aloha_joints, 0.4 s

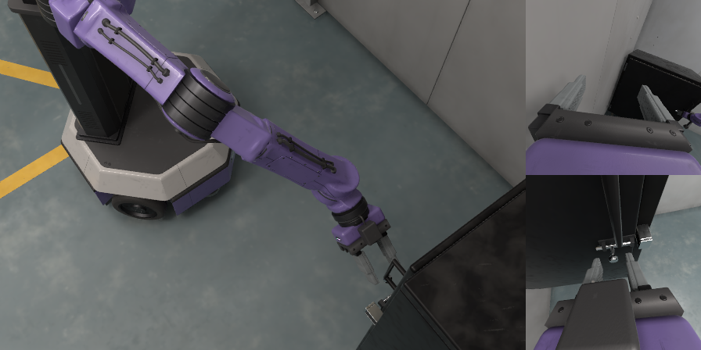R joints 86 35 34 59 27 46 -66, 662 -506 677, 57 -56 -60, -70 -71 1, 44. L joints 115 98 65 119 101 7 -12, 577 357 1065, 91 -40 -8, -39 -92 9, 94. Torso joints 675. Camera 508 -902 1959, -8 40 -91, 99 15 -2
[2.016, 1.702, 1.131, 2.071, 1.759, 0.124, -0.206, 1.00, 1.497, 0.611, 0.586, 1.033, 0.469, 0.809, -1.158, 0.47, 0.675]

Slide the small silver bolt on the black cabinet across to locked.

[2.017, 1.705, 1.129, 2.074, 1.764, 0.124, -0.212, 1.00, 1.396, 0.561, 0.620, 0.855, 0.535, 0.719, -1.176, 0.47, 0.675]
